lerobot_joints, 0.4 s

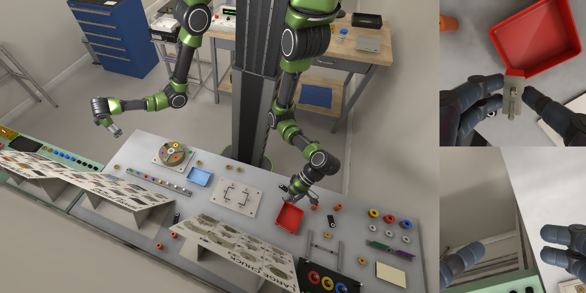R joints 33 18 92 -35 -88 -123, 486 -555 951, 0 0 -100, 9 100 0, 50, tips 0 -34 131, 12 33 132, -12 33 132. L joints 44 -7 122 40 -100 114, 375 403 954, 2 1 -100, 83 -56 1, 15, tips 0 17 145, 12 -15 147, -12 -15 147. Torso joints 700. Base. Camera 798 337 1808, -48 -32 -81, -50 86 -4
{"right_j1.pos": 32.8, "right_j2.pos": 17.9, "right_j3.pos": 91.5, "right_j4.pos": -34.5, "right_j5.pos": -88.3, "right_j6.pos": -123.3, "right_grip.pos": 40, "right_thumb_x.pos": 0.0, "right_thumb_y.pos": -34.1, "right_thumb_z.pos": 130.7, "right_index_x.pos": 11.5, "right_index_y.pos": 33.0, "right_index_z.pos": 131.9, "right_middle_x.pos": -11.5, "right_middle_y.pos": 32.7, "right_middle_z.pos": 131.9, "left_j1.pos": 43.7, "left_j2.pos": -7.2, "left_j3.pos": 122.3, "left_j4.pos": 40.1, "left_j5.pos": -100.2, "left_j6.pos": 114.4, "left_grip.pos": 12, "left_thumb_x.pos": 0.0, "left_thumb_y.pos": 16.6, "left_thumb_z.pos": 144.9, "left_index_x.pos": 11.5, "left_index_y.pos": -15.3, "left_index_z.pos": 146.7, "left_middle_x.pos": -11.5, "left_middle_y.pos": -14.8, "left_middle_z.pos": 146.6, "t1.pos": 700.4, "forward.pos": 0.0, "left.pos": 0.0, "turn_left.pos": 0.0}

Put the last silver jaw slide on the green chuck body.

{"right_j1.pos": 32.8, "right_j2.pos": 17.9, "right_j3.pos": 91.5, "right_j4.pos": -34.5, "right_j5.pos": -88.3, "right_j6.pos": -123.3, "right_grip.pos": 40, "right_thumb_x.pos": 0.0, "right_thumb_y.pos": -34.5, "right_thumb_z.pos": 131.0, "right_index_x.pos": 11.5, "right_index_y.pos": 33.3, "right_index_z.pos": 132.0, "right_middle_x.pos": -11.5, "right_middle_y.pos": 33.4, "right_middle_z.pos": 132.0, "left_j1.pos": 40.5, "left_j2.pos": -7.4, "left_j3.pos": 122.5, "left_j4.pos": 43.9, "left_j5.pos": -102.9, "left_j6.pos": 100.3, "left_grip.pos": 0, "left_thumb_x.pos": 0.0, "left_thumb_y.pos": 2.1, "left_thumb_z.pos": 139.3, "left_index_x.pos": 11.5, "left_index_y.pos": -3.4, "left_index_z.pos": 142.5, "left_middle_x.pos": -11.5, "left_middle_y.pos": -2.8, "left_middle_z.pos": 141.6, "t1.pos": 700.5, "forward.pos": 0.1, "left.pos": 0.0, "turn_left.pos": 0.0}
